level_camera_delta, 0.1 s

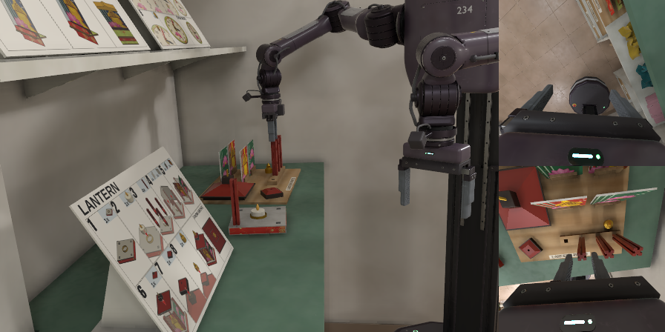R 63 316 1637, 0 100 -1, 23 0 97, 36. L 335 319 860, 0 100 0, -68 0 73, 110. Base. Camera 479, -2 25 97, 100 7 0

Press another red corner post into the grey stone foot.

R500500499 L500500500500500500500 B500500500
